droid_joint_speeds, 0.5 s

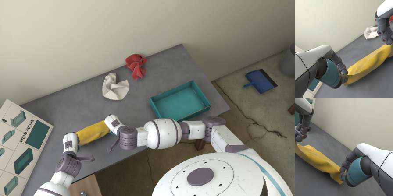R joints 71 22 -64 115 -2 -88 65, 697 68 809, 29 1 -96, 96 3 29, 0, tips 22 51 152, 30 69 154, 6 69 154. L joints 64 65 -53 120 22 -49 56, 713 271 811, 29 -5 -96, -94 16 -29, 0, tips 22 -52 152, 29 -69 154, 6 -65 152. Torso joints 401. Base. Camera 112 144 2007, 46 -24 -85, -51 -86 -4

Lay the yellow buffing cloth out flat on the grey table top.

[-0.13, 0.05, -0.12, 0.10, -0.29, 0.05, 0.13, 1.00, 0.000, 0.000, 0.000, 0.000, 0.000, 0.000, 0.000, 0.000, 0.000, -0.26, 0.08, 0.03, 0.10, -0.44, 0.13, 0.30, 1.00, 0.000, -0.002, 0.000, 0.000, 0.000, 0.000, 0.000, 0.000, 0.000, 0.001, 0.000, 0.000, 0.000]
